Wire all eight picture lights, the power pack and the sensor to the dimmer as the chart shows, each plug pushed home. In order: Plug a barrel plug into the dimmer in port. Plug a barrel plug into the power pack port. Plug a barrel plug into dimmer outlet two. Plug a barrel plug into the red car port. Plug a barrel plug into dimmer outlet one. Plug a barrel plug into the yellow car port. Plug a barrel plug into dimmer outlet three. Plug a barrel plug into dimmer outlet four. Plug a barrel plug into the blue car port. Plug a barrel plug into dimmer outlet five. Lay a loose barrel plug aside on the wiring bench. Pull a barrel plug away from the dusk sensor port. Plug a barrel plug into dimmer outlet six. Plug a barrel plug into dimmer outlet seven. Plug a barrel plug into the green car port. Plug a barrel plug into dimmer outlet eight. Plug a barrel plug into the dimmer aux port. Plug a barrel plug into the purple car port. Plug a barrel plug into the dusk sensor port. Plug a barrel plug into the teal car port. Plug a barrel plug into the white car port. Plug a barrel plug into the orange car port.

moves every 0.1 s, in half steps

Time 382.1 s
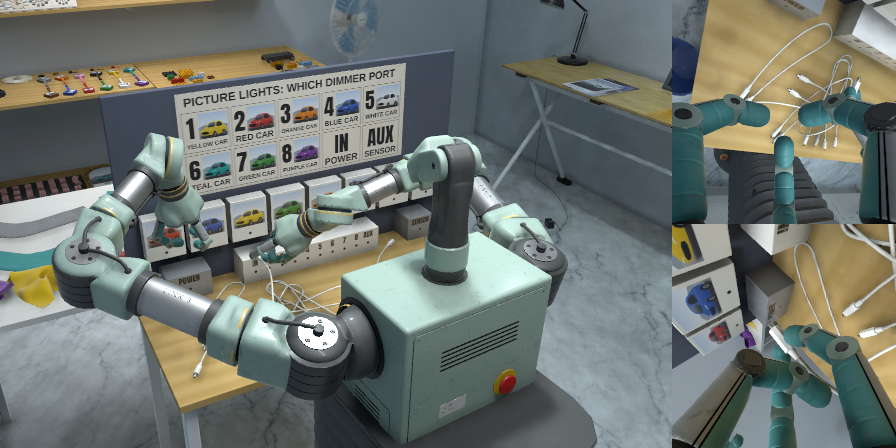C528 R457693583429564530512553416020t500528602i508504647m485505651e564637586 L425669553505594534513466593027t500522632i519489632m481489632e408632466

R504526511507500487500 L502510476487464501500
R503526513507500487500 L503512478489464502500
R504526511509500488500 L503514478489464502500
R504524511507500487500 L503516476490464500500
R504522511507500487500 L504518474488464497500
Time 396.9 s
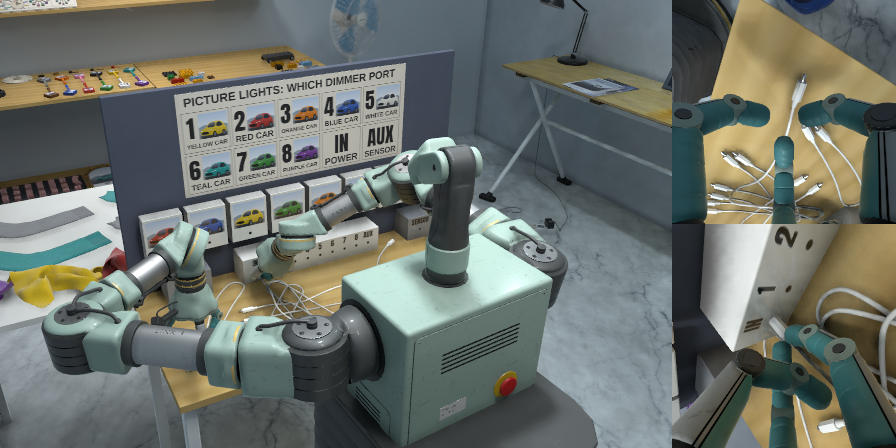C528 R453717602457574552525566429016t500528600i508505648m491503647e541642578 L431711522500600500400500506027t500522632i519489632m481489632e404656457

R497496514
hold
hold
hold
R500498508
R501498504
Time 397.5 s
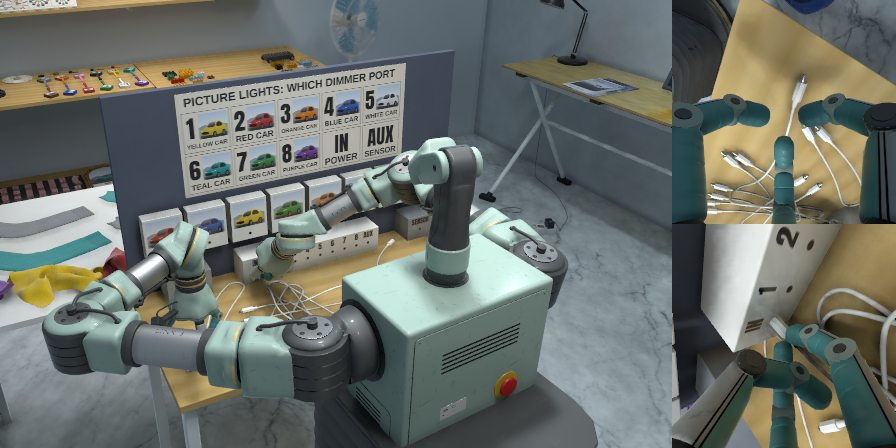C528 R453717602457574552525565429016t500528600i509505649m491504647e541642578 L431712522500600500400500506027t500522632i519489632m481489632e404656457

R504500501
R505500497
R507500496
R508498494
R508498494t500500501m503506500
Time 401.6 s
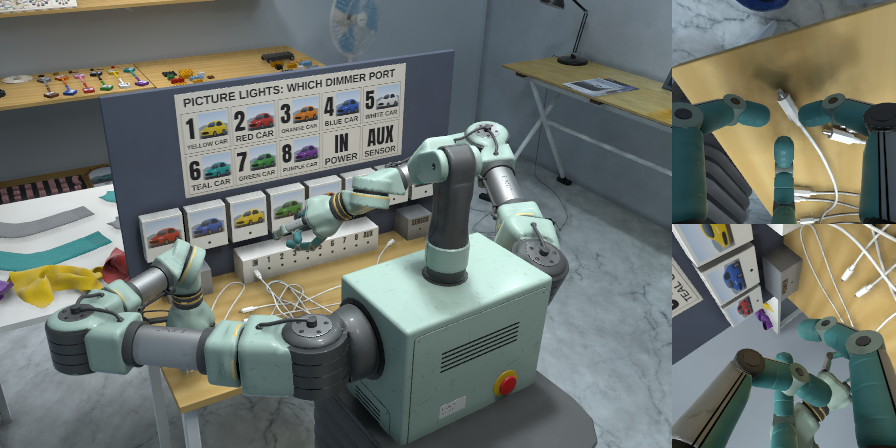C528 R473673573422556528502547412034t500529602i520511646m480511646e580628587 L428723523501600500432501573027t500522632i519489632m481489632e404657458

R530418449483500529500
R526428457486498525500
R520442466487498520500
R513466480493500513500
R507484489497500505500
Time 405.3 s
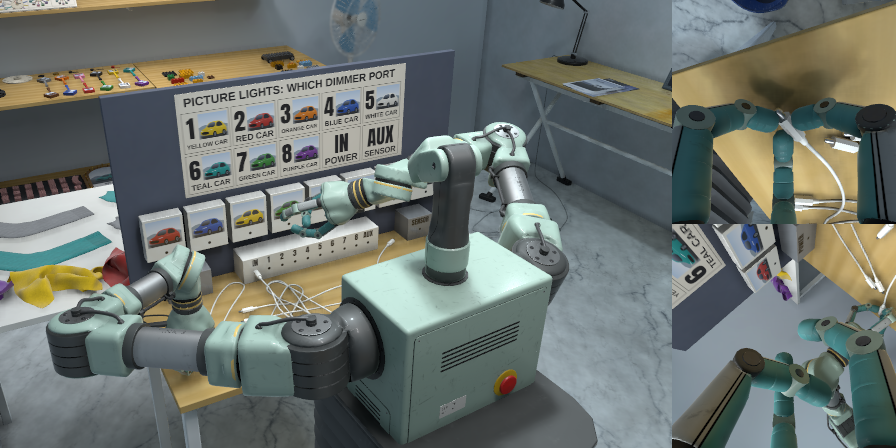C528 R477660566414545523496538408034t500529602i520511646m480511646e589629587 L428725524501600500433500574012t500515632i511493631m489493631e404658458

L500476500
L500484498
L502490499
hold
hold
hold
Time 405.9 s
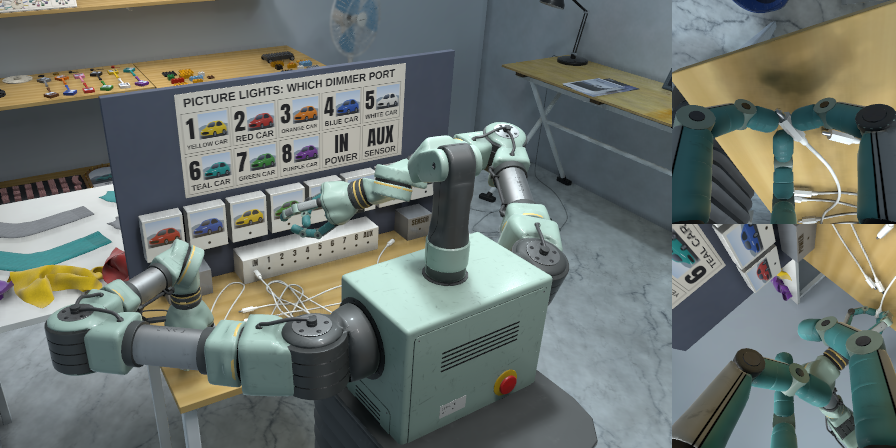C528 R477660566414545523496538408034t500529602i520511646m480511646e589629587 L427722524501600500433501574012t500515632i511493631m489493631e404657458

L504480501
L505462503500502500500
L508440508502506500500
R502496499 L512428511500510500500t500496498i499504499m501503500
L515420516500514502500
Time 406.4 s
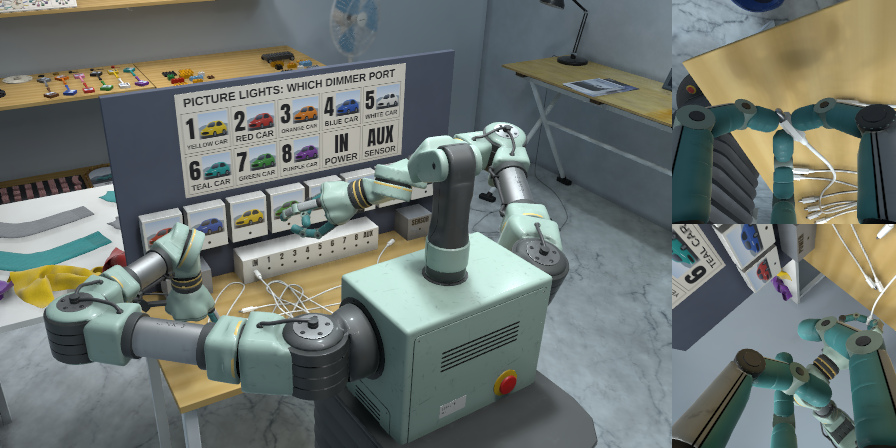C528 R477660566414545523496538408034t500529602i520511646m480511646e589629587 L429712525500600500436500577012t500515632i512493632m489493631e404652459

L516420520501518502500
L516424526503522503500
L516428530507528504500
L517434535511532507500
L516440537513534507500
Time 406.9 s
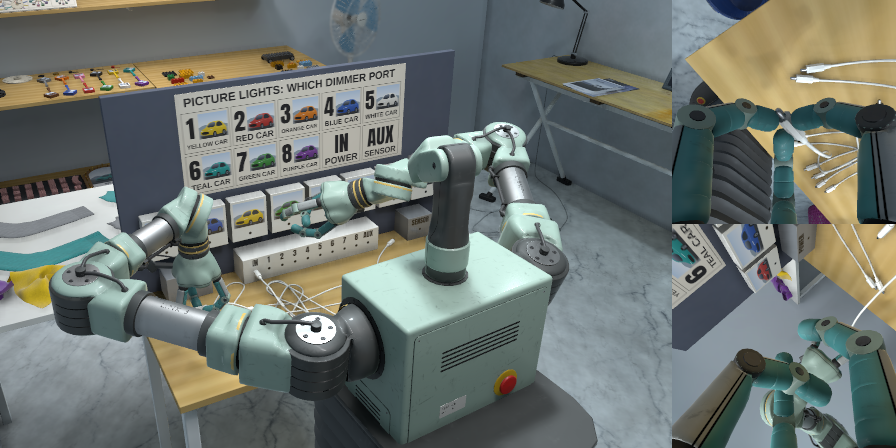C528 R477660566414545523496538408033t500529603i520511646m480511646e588629587 L432696532497600505453494588012t500515632i512494632m489493632e405643464

L514446536515532508500
L512452536515532506500
L511456533517532506500
L509460533518534504500
L511464531518534504500
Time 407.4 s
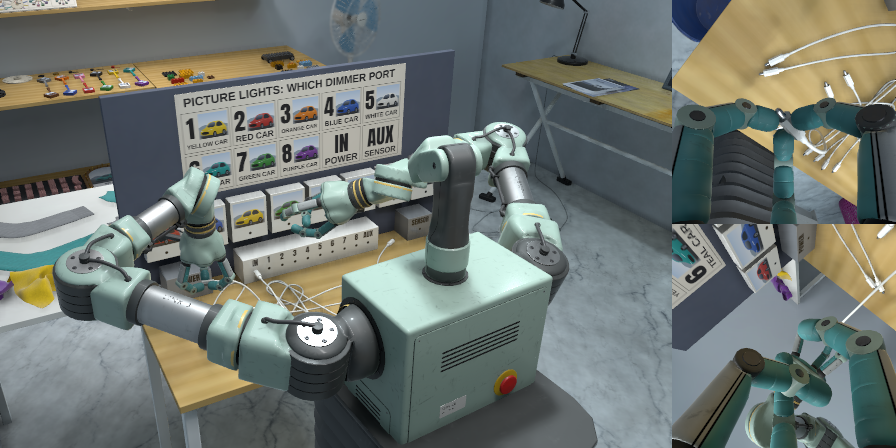C528 R477660566414545523496538408034t500529602i520511646m480511646e588629587 L434686541496598518478481596012t500515632i512494632m489493632e407637467

L511466531518532504500
L513470532518532502500
L511472533518532500500
L511474533518534500500
L511476531518534500500
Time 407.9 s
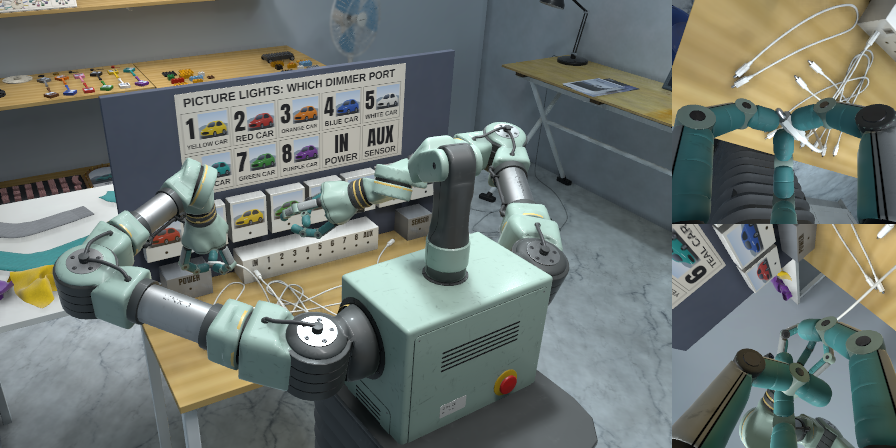C528 R477660566414545523496538408034t500529602i520511646m480511646e588629587 L436680549501595532503468595012t500515632i512494632m489493632e407637467

L516478530516534500500
L516482530517532498500t500497498i499503499m500503498
L518486531517534496500
L516488528515534495500
L516488528515534495500
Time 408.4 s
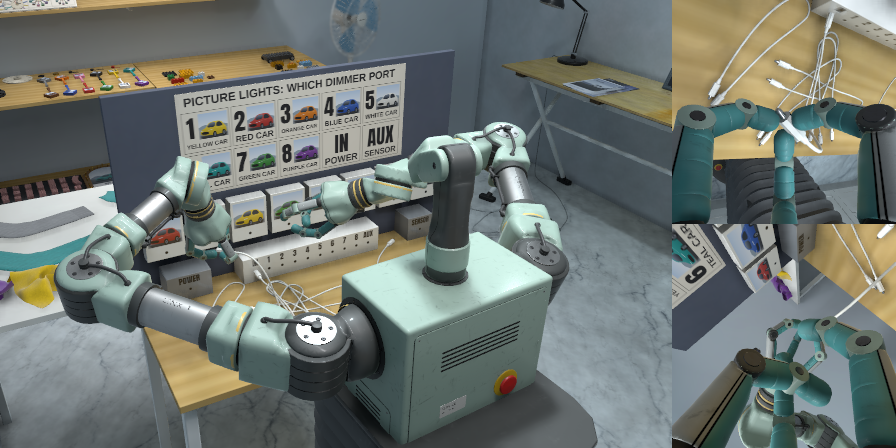C528 R477660566414545523496538408033t500529603i520511646m480511646e588629587 L440677556513590542526456586012t500516632i512494632m489494631e407640468

L518486529515532495500
L518488529516532493500
L520488529516534493500
L520490529514534491500
L520488529514534491500
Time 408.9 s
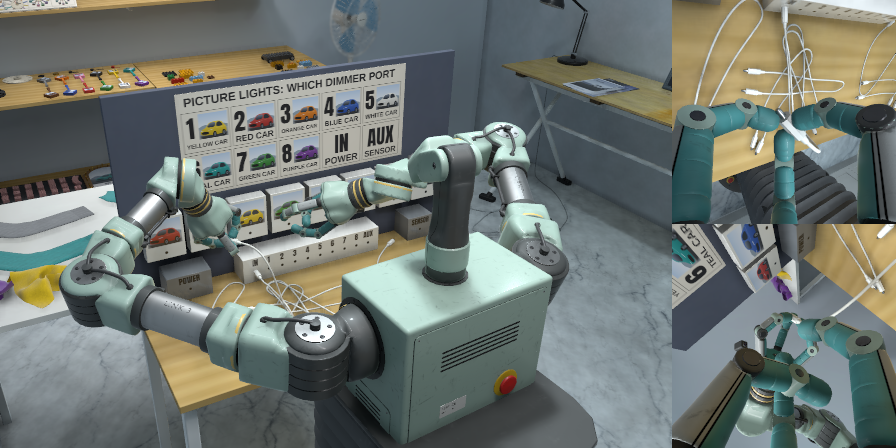C528 R477660566414545523496538408034t500529603i520511646m480511646e588629587 L444675564529584546545445571012t500516632i512494632m489494631e407644471

L520490529512534491500
L520490529512534491500
L522492530512534491500
L522494530513534489500
L522494530511534488500
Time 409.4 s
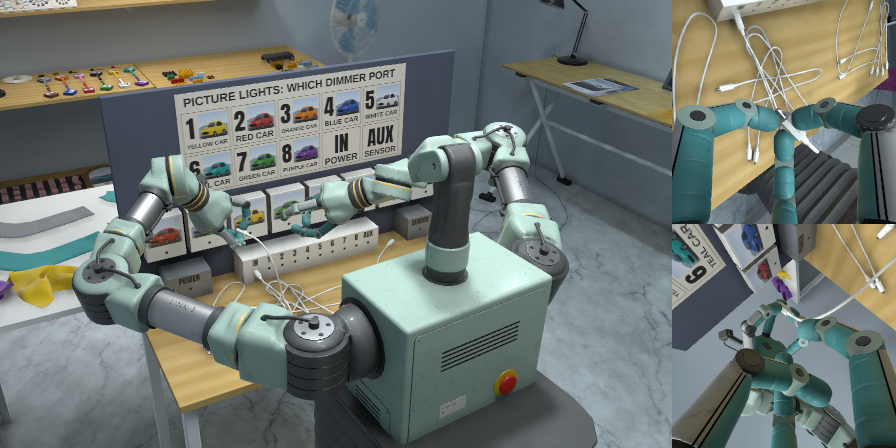C528 R477660566414545523496538408034t500529602i520511646m480511646e588629587 L449673571548576544556435551012t500516632i512494632m489494631e409647477

L522496528511532488500
L521496525509528490500
L518496519506522491500
L512496511503514495500
hold
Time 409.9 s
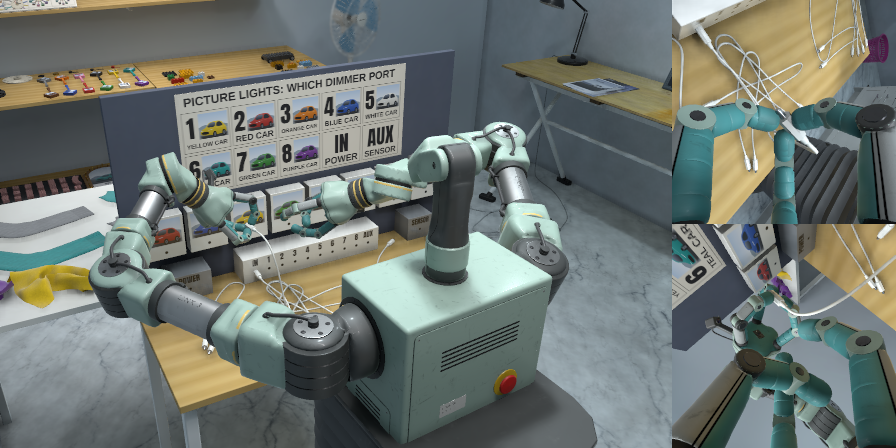C528 R477660566414545523496538408034t500529602i520511646m480511646e588629587 L453673576560570537560429537012t500516632i512494632m489494631e413650485

hold
hold
R491502502e492500500
R480508506
R469514511
R462516514 L500498498
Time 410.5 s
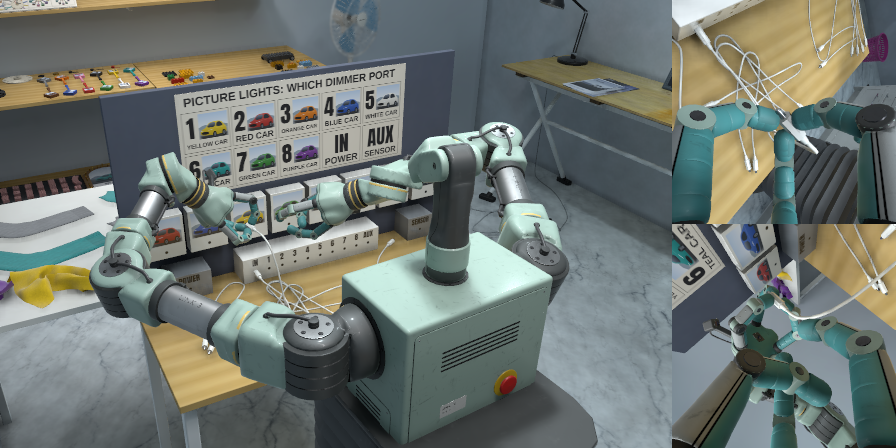C528 R474662567414545522496538408033t500529603i520511646m480511646e586629587 L453673576560570537560429537012t500516632i512494632m489494631e413650485

R459516517
R460518515
R460518515e465518502
R459518517
R459516519
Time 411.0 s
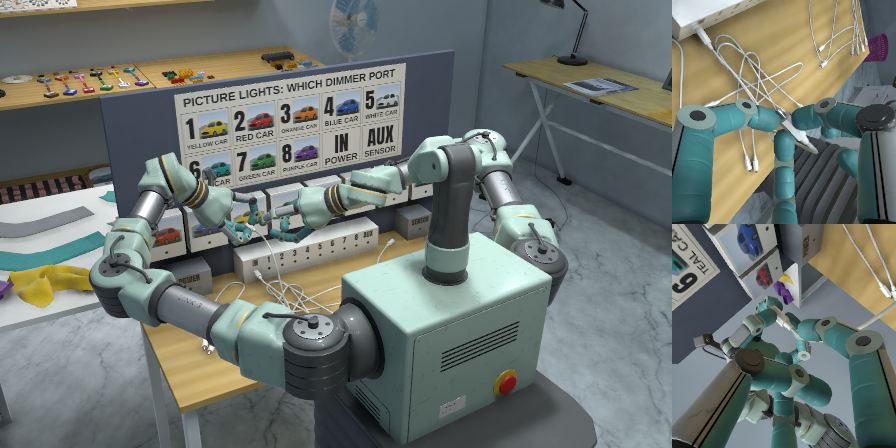C528 R464666571414545522496538408034t500529602i520511646m480511646e578633588 L452673576560570537560429537012t500516632i512494632m489494631e413650485

R461516518
R466514515
R473512510
R486504507
R496500501
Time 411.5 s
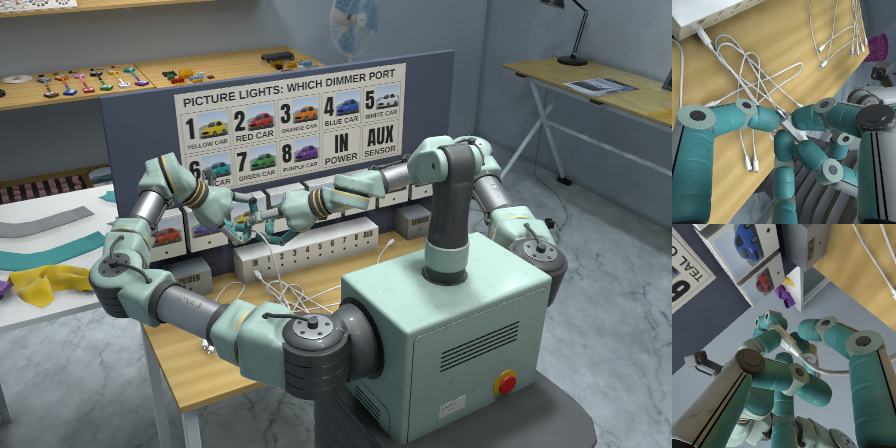C528 R456670574414545522496538408034t500529602i520511646m480511646e572637588 L452673576560570537560429537012t500516632i512494632m489494631e413650485

hold
hold
hold
hold
R499498498
R497498497
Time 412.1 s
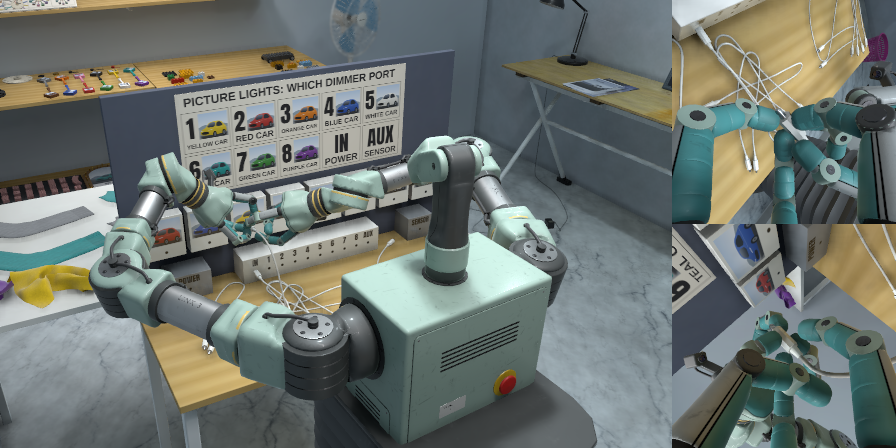C528 R456670574414545522496538408034t500529602i520511646m480511646e572637588 L452673575560570537560429537012t500516632i512494632m489494631e413650485

hold
hold
hold
Ri495498501m505497501
hold
Ri495497501
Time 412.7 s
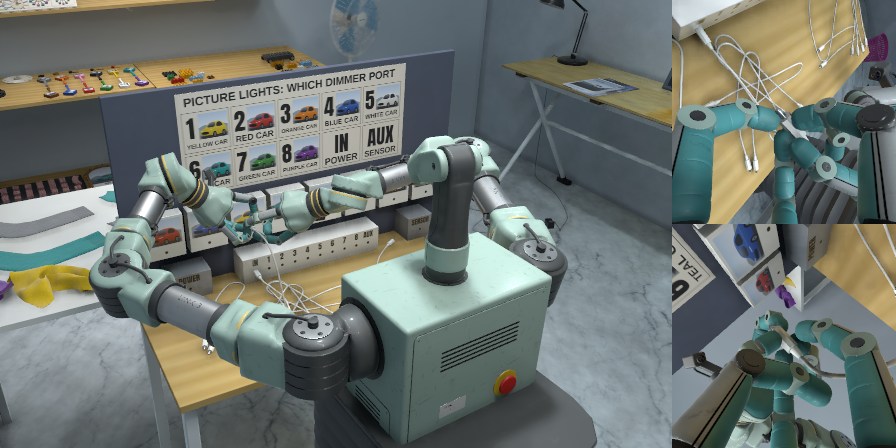C528 R456670574414545522496538408029t500529602i516510647m484509648e571637588 L452673575560570537560429537012t500516632i512494632m489494631e413650485

Ri495497501m505497501
Ri495497500m505497500
Ri495497500m505497500
Ri494496499m506497499
Ri494496499m507497499
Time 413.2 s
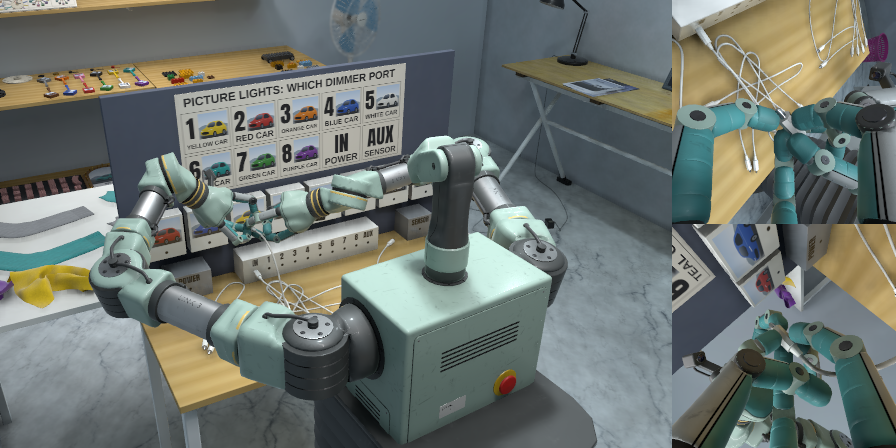C528 R456670574413545522496538408022t500529603i512506649m487507649e571637588 L452673576560570537560429537012t500516632i512494632m489494631e413650485

Ri493496498m508497498
Ri491496496
Ri489496495
Ri488497494
Ri488498494
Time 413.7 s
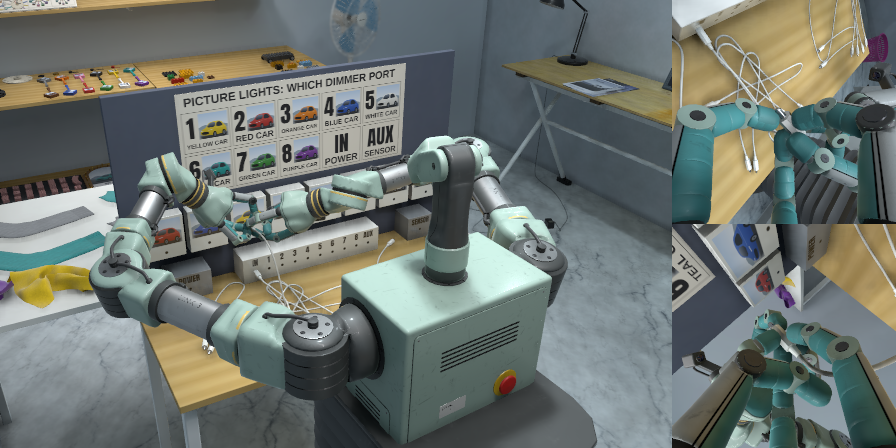C528 R456670574414545522496538408021t500529603i510505648m487506650e571637588 L452673576560570537560429537012t500516632i512494632m489494631e413650485

Lt500497499i499502499m501502499
Lt500499500i500501500m500501500
Lt500501500i501500500m499500500
Lt500502500i502499500m498499500
Lt500504499i503498499m496498500
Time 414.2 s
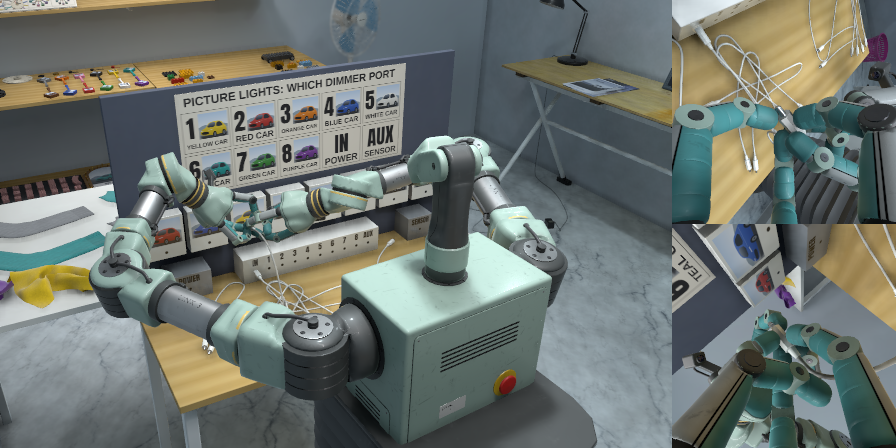C528 R456670574414545522496538408021t500529603i510505648m486506650e571637588 L452673576561570537560429537015t500518632i513493633m488493631e413650485

Lt500504499i504498499m495497500
Lt500506500i505497500m494497501
Lt500504501m495497501
Lt500501501i503498501
hold
hold
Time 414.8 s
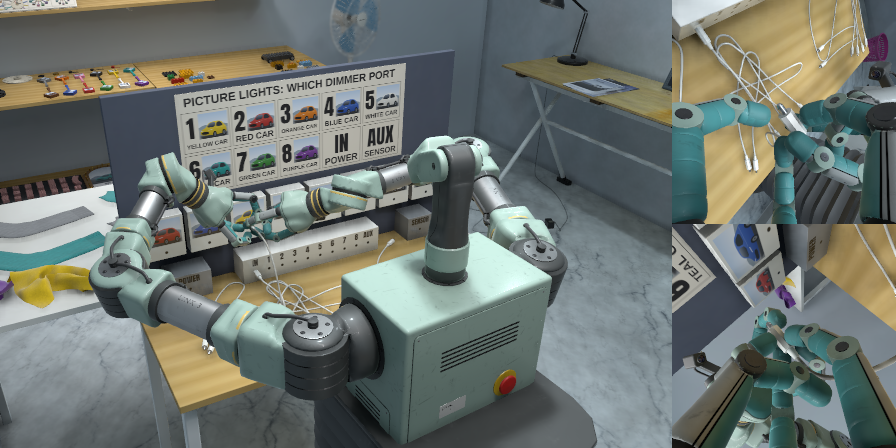C528 R456670574414545523496538408020t500529602i509504647m486506650e571637588 L452673575561570537560429537028t500522633i519489633m481489632e413650485

hold
L499496506
L493496513
L487496520
L482494523
L477488519
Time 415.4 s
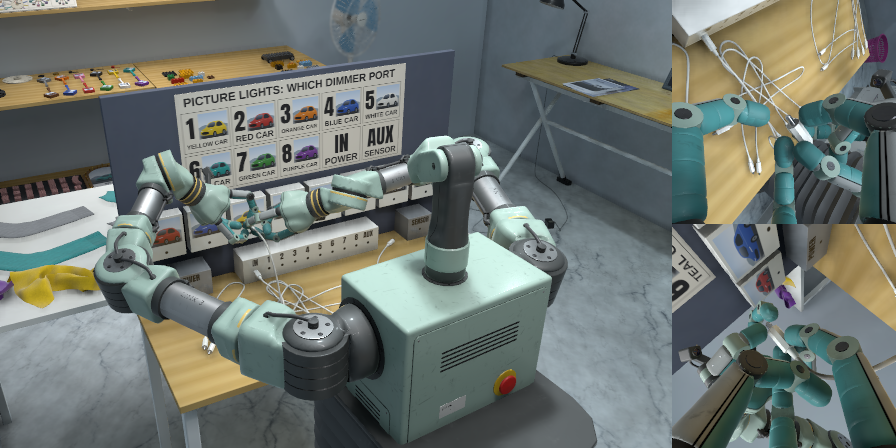C528 R456670574414545523496538408020t500529602i509504647m486506650e571637588 L450673579561570537560429537028t500522633i519489633m481489632e415649488

L475480513
L474474504
L474470496
L476470490
L476470486
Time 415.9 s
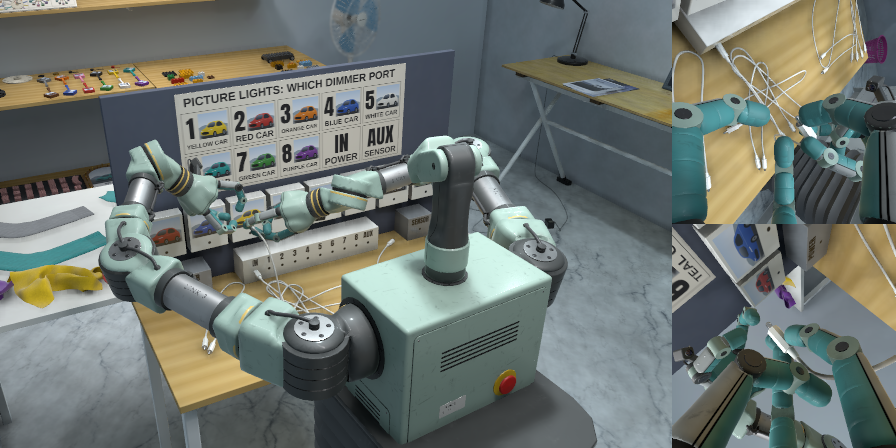C528 R456670574414545523496538408020t500529602i509504647m486506650e571637588 L444668580561570537560429537028t500522633i519489633m481489632e416644490

L482474488
L486478489
L494484492
hold
hold
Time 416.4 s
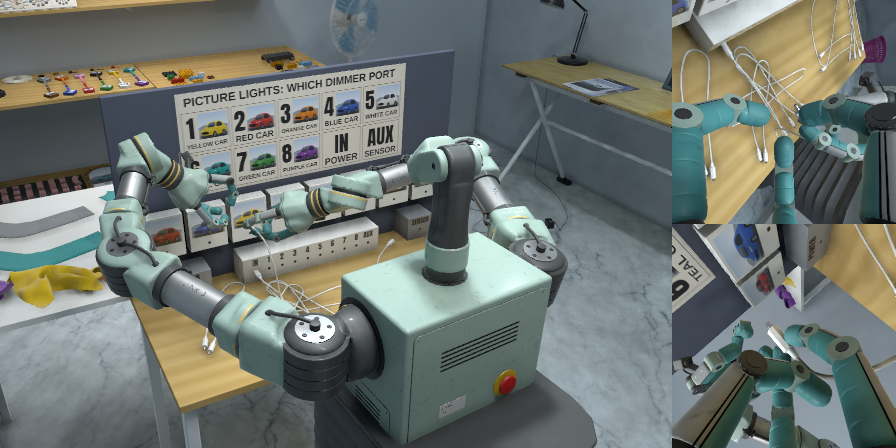C528 R456670574414545523496538408020t500529602i509504647m486506650e571637588 L440664578561570537560429537028t500522633i519489633m481489632e416642489

hold
L493496486497494503500
L481492475494484509500
L466488459493474513500
R501498496 L458486449491470514500
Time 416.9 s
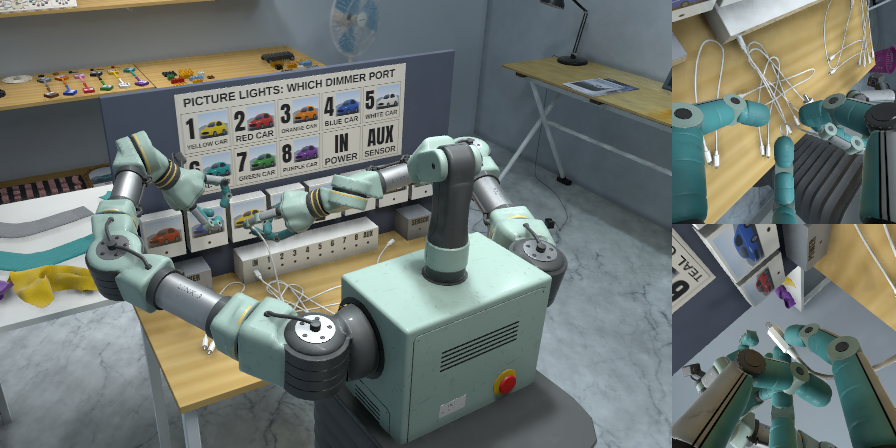C528 R456670574414545522496538408020t500529602i509504647m486506650e571637588 L436663574553575541559433546028t500522633i519489633m481489632e413641484

R495504495503502497500e486494497 L455486445489466514500
R489514493505502495500 L455488445487464513500
R483524492508502492500 L457490447487464513500
R481532492509504488500 L459492447485464513500
R479536493511504486500 L462492450485464511500
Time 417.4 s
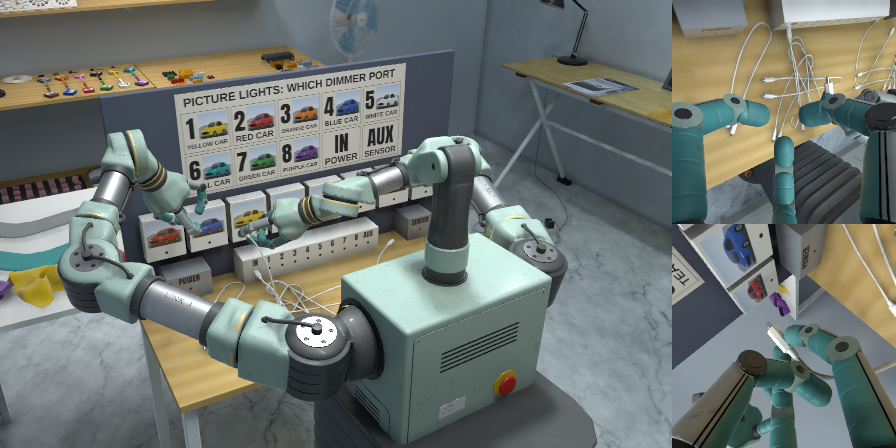C528 R452675573417549526496543410020t500529602i509504647m486506650e566636586 L425661562532583544549445567028t500522633i519489633m481489632e408636470

R478536491511504486500e448492486 L468494452483464510500
R477536493511504486500 L472494454484464509500
R477534493511504486500 L477494458486464509500
R477534495509502486500 L482496461486464507500
R477534495509502486500 L486496462486462507500
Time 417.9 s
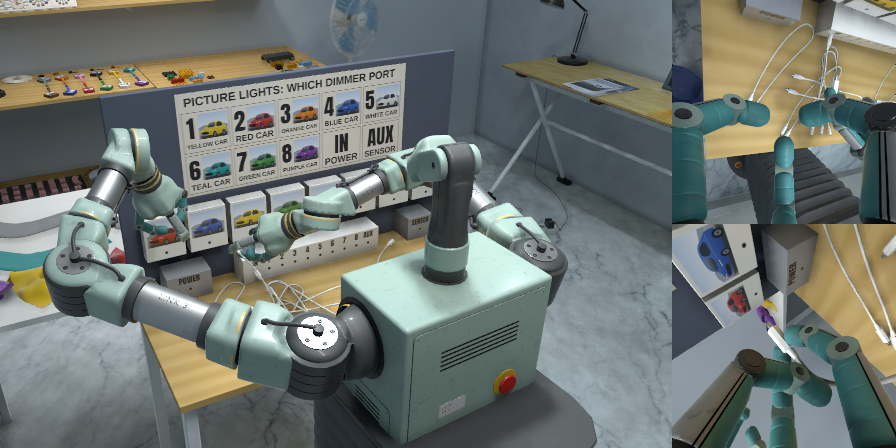C528 R446684572423555533500550414020t500529602i509504647m486506650e554635583 L418661552515590541530456585028t500522633i519489633m481489632e407632462

R476534497509502488500 L490498465485462505500
R476536497509502488500e450502478 L490500465485462503500
R476536498509502488500 L492504465485462503500
R474534498509500486500 L492504465485462503500
R474534498509500486500 L494506466485462501500
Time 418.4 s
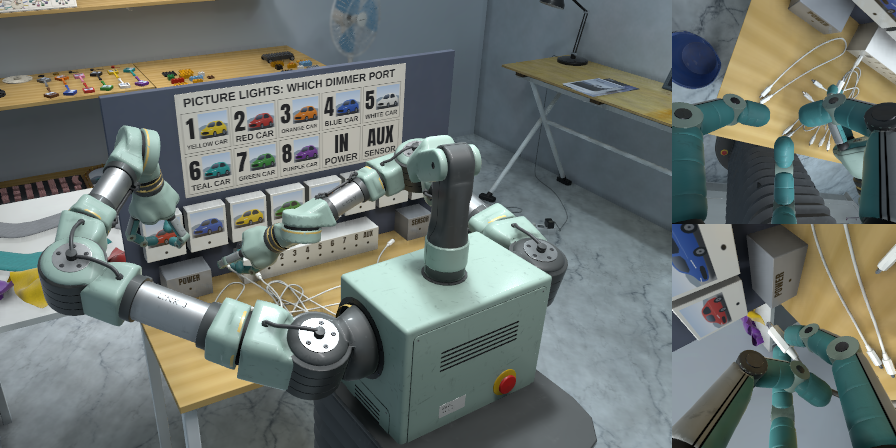C528 R440693572430560538504556418020t500529602i509504647m486506650e544635578 L414662544501594533503467594028t500522633i519489633m481489632e407629458

R474532498509500486500 L496508466485462501500
R474532498509500486500 L496512464486462499500
R472532496508500485500 L496514464486462499500
R472534496508500483500 L496514464488462497500
R472532498508500483500 L498516465488462497500
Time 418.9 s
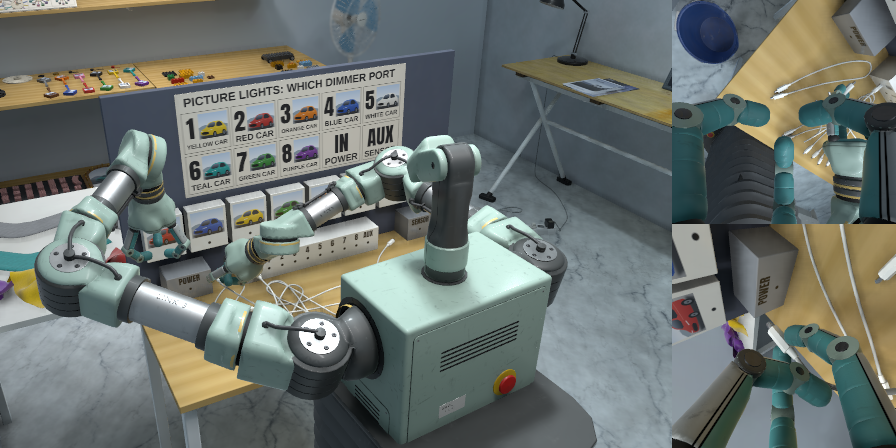C528 R434701571437566542512561422020t500529602i508504647m485506650e533637572 L413666536495597522474477594028t500522633i519489633m481489632e407628456

R471530500508500485500 L498518465488462497500
R471530501508500485500 L500518465486462497500
R470530503507500487500 L502520466489462495500
R472530506507500487500 L504522466489462495500
R473530508507500487500 L504526466491462494500
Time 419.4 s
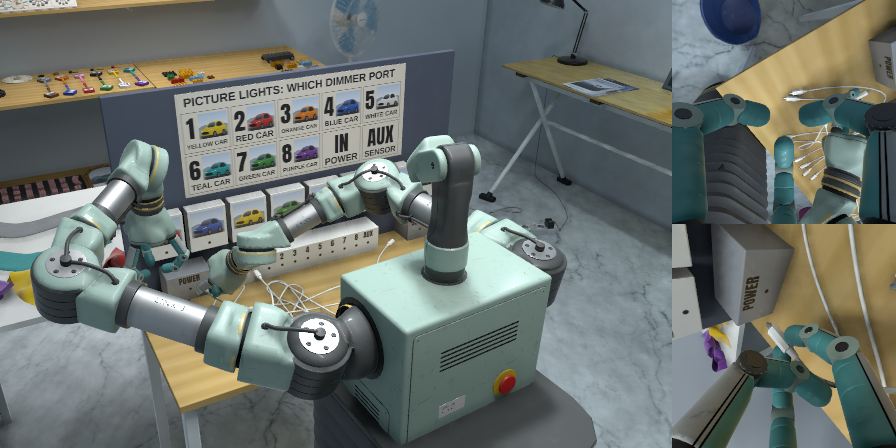C528 R426709572445570546519564425020t500529602i509504647m485506650e523641564 L412671528493599512447486583028t500522633i519489633m481489632e406629453

R475532511507500489500 L504528466491462494500
R476530515506500491500 L506530464491460494500
R479532520 L508530465491460494500
R482528525503500497500 L510530465493460494500
R485526527 L510532465494462492500
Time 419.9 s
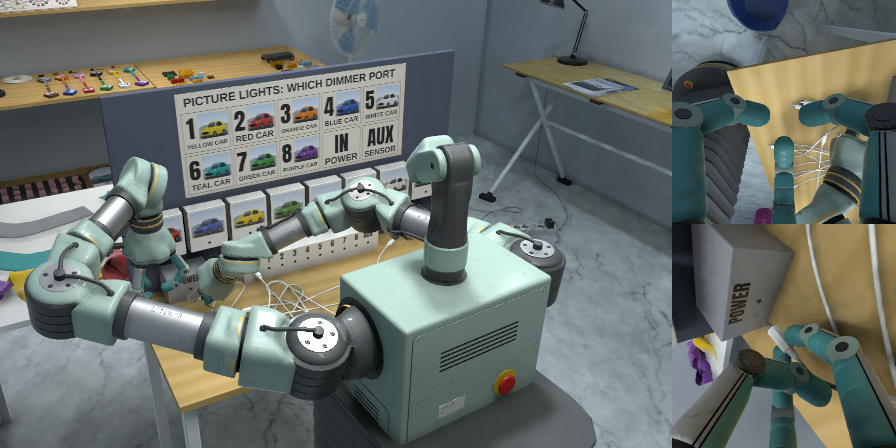C528 R421716576449571548522565427020t500529602i508504647m485506650e517648558 L413678520495600505425493566028t500522633i519489633m481489632e405633450

R489518528 L512534466496462493500
R494514525 L512534468496462493500
R496506516 L513530472495466495500
L513524478497472495500
L509514486
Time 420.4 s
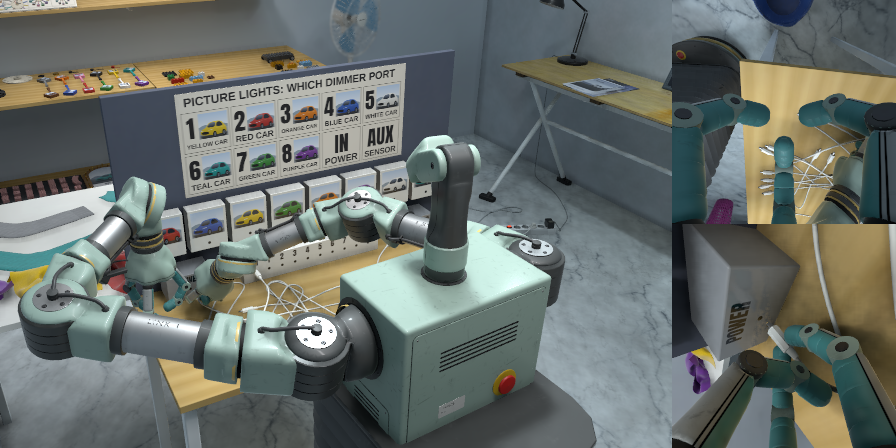C528 R419719581449572548523565427020t500529602i508504647m485506650e516653557 L415686513500600500409500541028t500522633i519489633m481489632e403639445

L506504493500492498500
L503498497500498500500
hold
R504496499
R504496499502502500500 L504496501
R502496500505506503500
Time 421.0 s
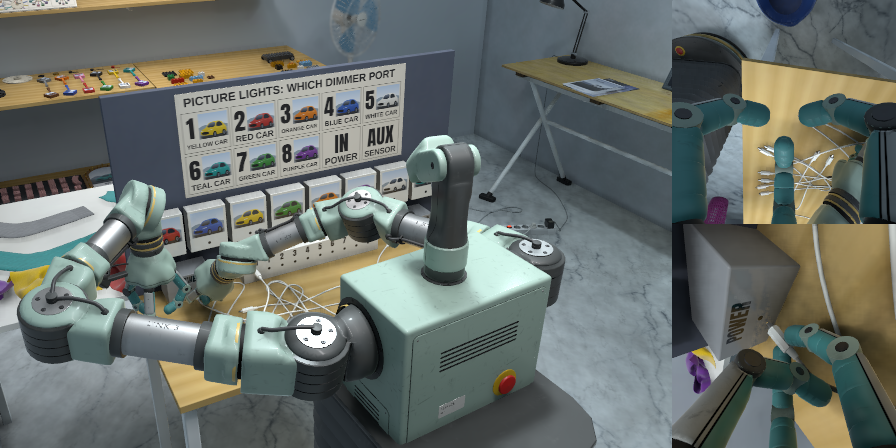C528 R419719581449571548522565427020t500529602i508504647m485506650e516653557 L416687513500600500408500540028t500522633i519489633m481489632e403640445

R498498501509508504500
R496500501511510507500
R496498501511510507500
R498498501509508506500
hold
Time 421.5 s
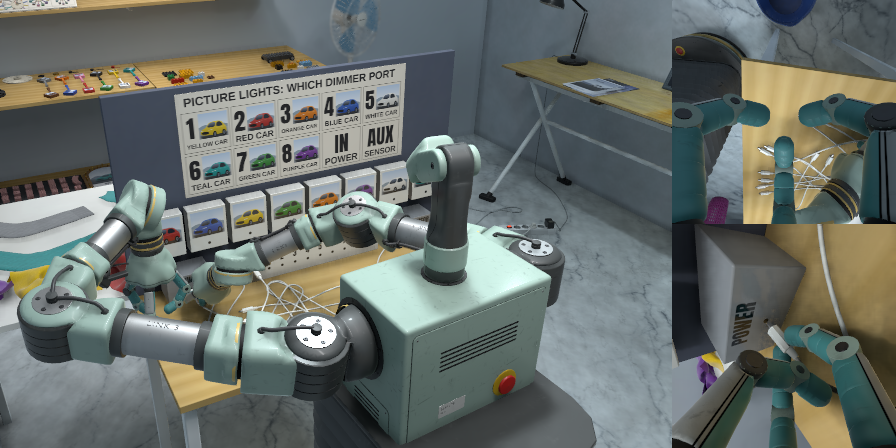C528 R417719582450565557515571431020t500529602i508504647m485506650e513655553 L416687513500600500408500540028t500522633i519489633m481489632e403640445

hold
hold
hold
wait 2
R505496497e496496493
hold
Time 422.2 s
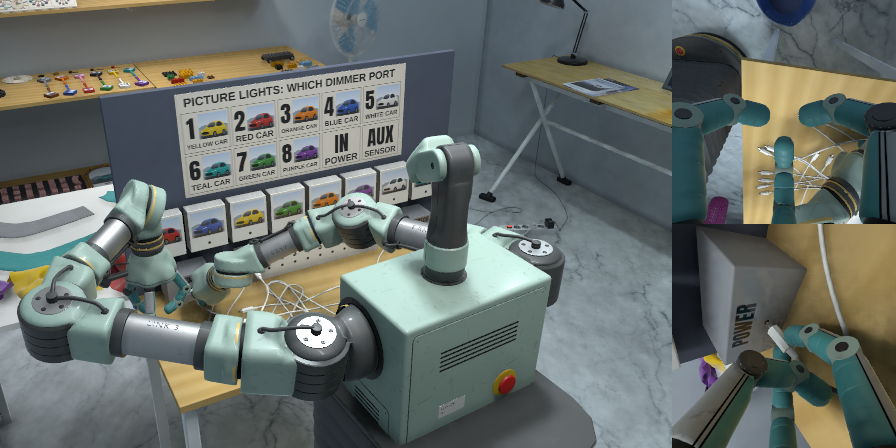C528 R417720582450565557514572432020t500529603i508504647m485506650e513655553 L416687513500600500408500540028t500522633i519489633m481489632e403639445

hold
hold
R504496499
hold
Ri498500500
R502496500i496500500
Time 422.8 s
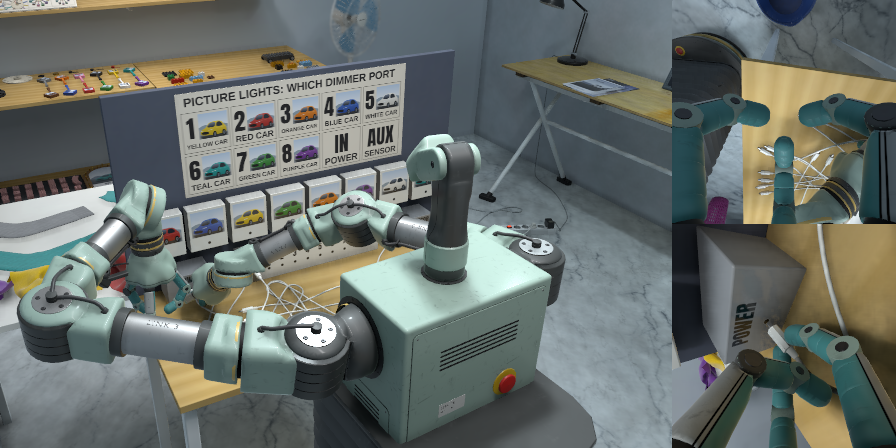C528 R418719582450565558514572432021t500529602i510504647m486506650e512654553 L416687513500600500408500540028t500522633i519489633m481489632e403639445

R501496502i495500499
R501496504i491500497
R501496504i487499495
R501496504t500500499i485499492
R501496504500500500500
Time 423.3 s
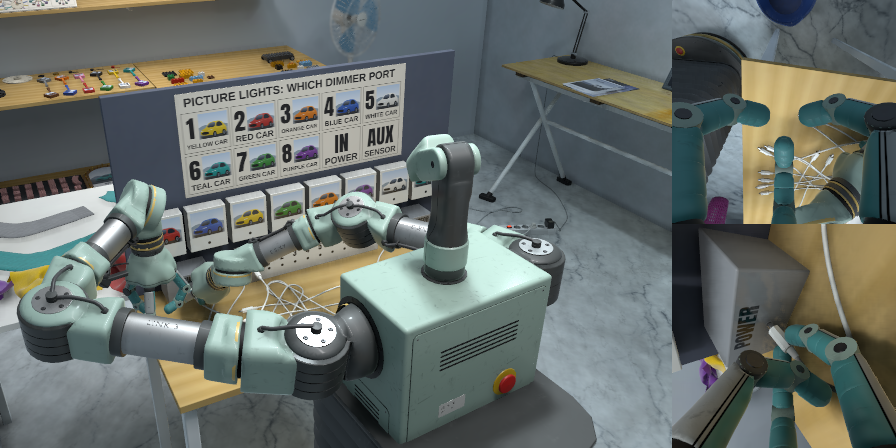C528 R417719583450565557514572432020t500529602i508504647m485507651e512654552 L416687513500600500408500540028t500522633i519489633m481489632e403639445

hold
hold
hold
hold
hold
R504498501
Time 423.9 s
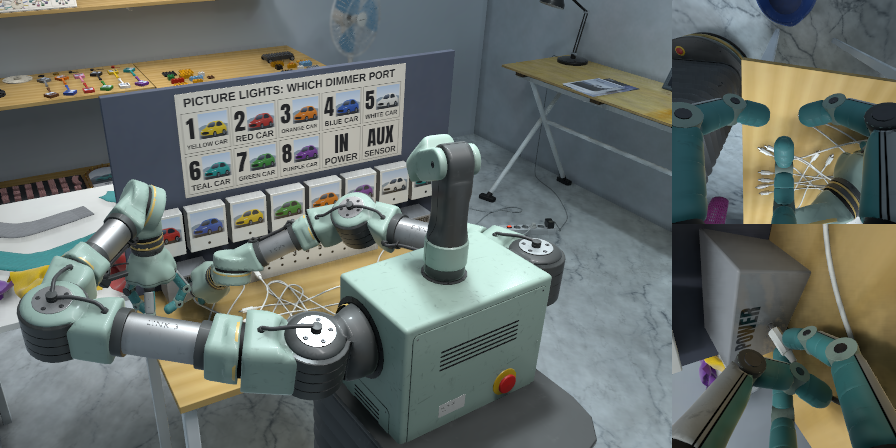C528 R417719583450565557514571431020t500529601i506504645m484507651e512654552 L416687513500600500408500540028t500522633i519489633m481489632e403639445

R503498503
R505498505
R505496505
R505496505
R505496505
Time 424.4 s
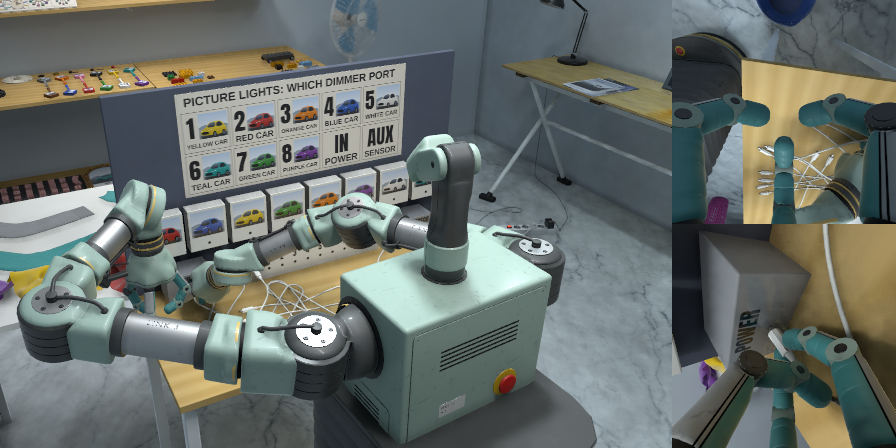C528 R417720584450565557514571431020t500529602i505504645m483508651e512655553 L416687513500600500408500540028t500522633i519489633m481489632e403639445

hold
hold
hold
hold
Rt500500501i509505500m492506499
hold
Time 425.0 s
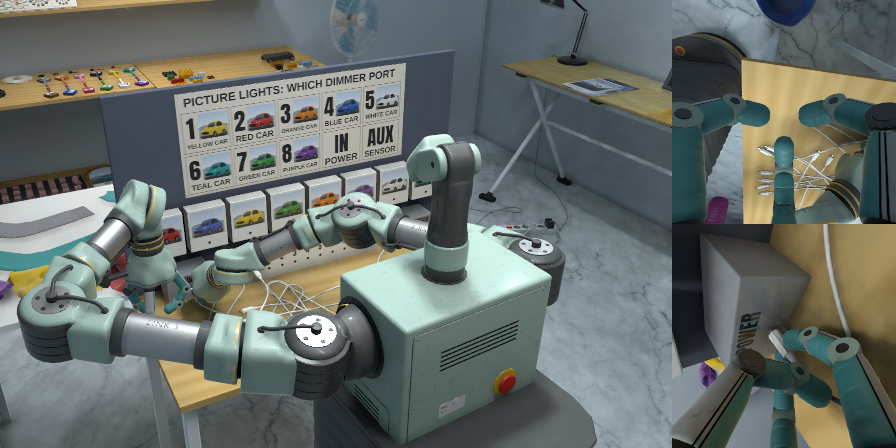C528 R417719584450565557514571432024t500529602i507506644m481511651e513655553 L416687513500600500408500540028t500522633i519489633m481489632e403639445

R503496503i509505500m492507499
Rt500500499i511506500m495503497
Rt500499498i508503501m503498496
Rt500499499i505502502m506496497
Ri501500502
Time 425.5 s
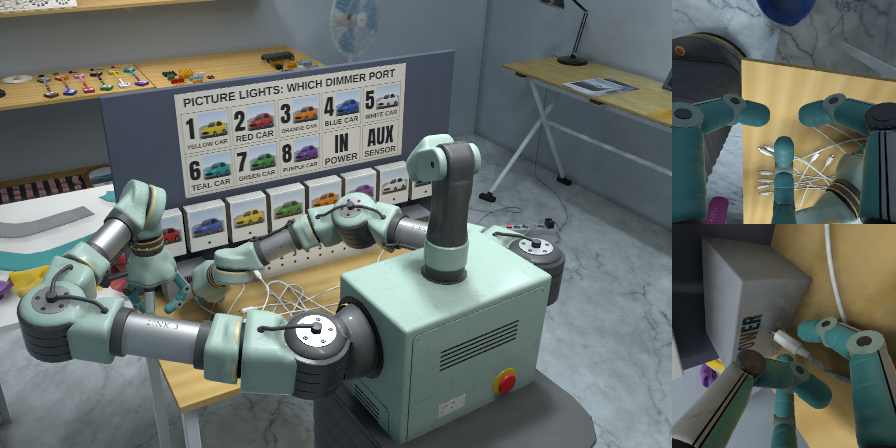C528 R417719585450565557514572432034t500528601i519512646m480512647e513655553 L416687513500600500408500540028t500522633i519489633m481489632e403639445

Ri499499501m503497500
Rt500500501
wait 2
R506500491496498493500
R509504486491494486500
R511506480488492483500
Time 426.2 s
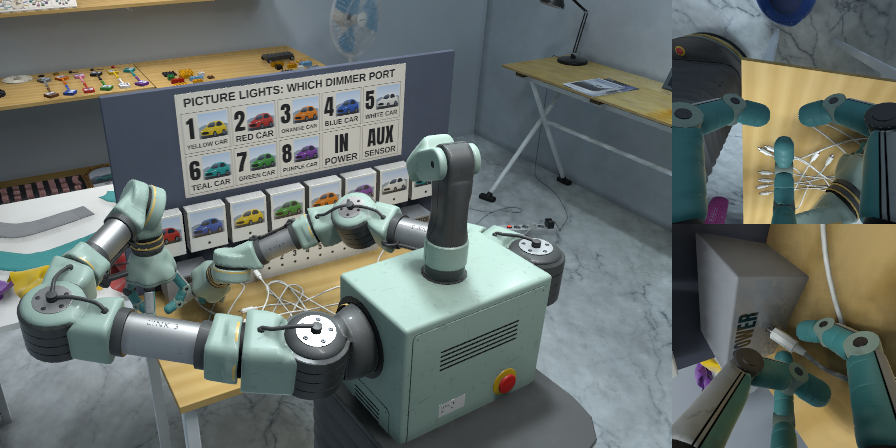C528 R417720583452568555518569430031t500528602i518510646m482510647e512654552 L416687513500600500408500540028t500522633i519489633m481489632e403639445

R513504480488494483500
R509502486491496488500
hold
hold
hold
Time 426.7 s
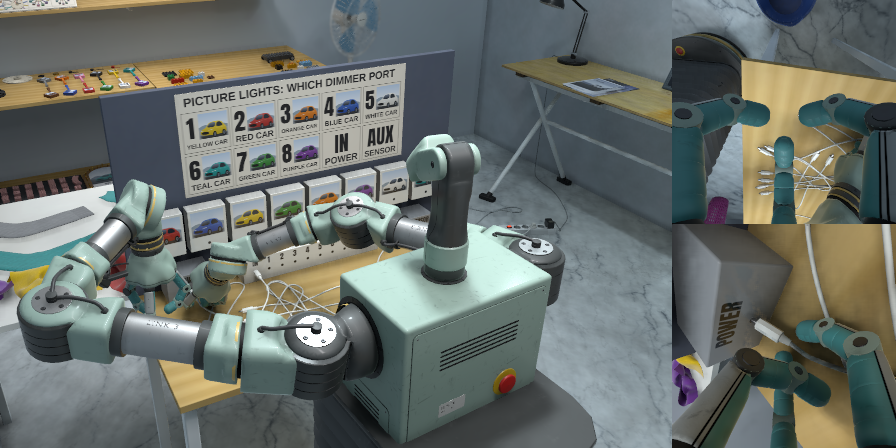C528 R419722581456575549526563427031t500528602i518510646m482510647e512654552 L416687513500600500408500540028t500522633i519489633m481489632e403639445

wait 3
R506496501
hold
R506496501
hold
hold
Ri491495500m510495500
